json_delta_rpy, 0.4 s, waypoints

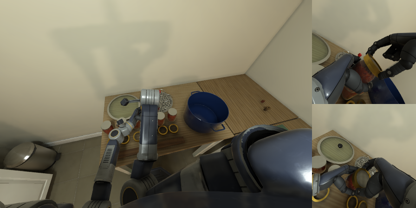R 471 -45 246, -1 0 -100, 100 -7 -1, 63, tips 15 8 124, 24 85 126, 7 87 126, -10 43 56, -22 42 51. L 471 -64 187, 0 -100 -7, -100 0 0, 52, tips 15 -11 124, 21 -79 125, 4 -78 125, -13 -79 122, -27 -83 109. Base. Camera 106 -17 744, 60 -14 -79, -23 -97 0

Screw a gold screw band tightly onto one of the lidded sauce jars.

{"right": {"position": {"x": 0.8, "y": 0.5, "z": 1.4}, "rotation": {"roll": -0.2, "pitch": -0.6, "yaw": -43.1}, "grip": 0.50, "thumb": {"thumb_x": 3.4, "thumb_y": 36.1, "thumb_z": -7.0}, "index": {"index_x": -1.7, "index_y": -16.6, "index_z": -0.7}, "middle": {"middle_x": -1.2, "middle_y": -18.0, "middle_z": -2.8}, "ring": {"ring_x": -0.3, "ring_y": -0.5, "ring_z": -0.2}, "little": {"little_x": 0.4, "little_y": 0.0, "little_z": -0.1}}, "left": {"position": {"x": -0.6, "y": -0.7, "z": 0.3}, "rotation": {"roll": -0.1, "pitch": 0.2, "yaw": 0.7}, "grip": 0.39, "thumb": {"thumb_x": 0.4, "thumb_y": -12.2, "thumb_z": -0.3}, "index": {"index_x": -0.5, "index_y": 5.4, "index_z": -0.2}, "middle": {"middle_x": 0.1, "middle_y": 2.3, "middle_z": 0.1}, "ring": {"ring_x": 0.2, "ring_y": 2.8, "ring_z": -0.7}, "little": {"little_x": -0.3, "little_y": 4.0, "little_z": 0.7}}, "base": {"forward": 0.6, "left": -0.2, "turn_left": 0.0}}
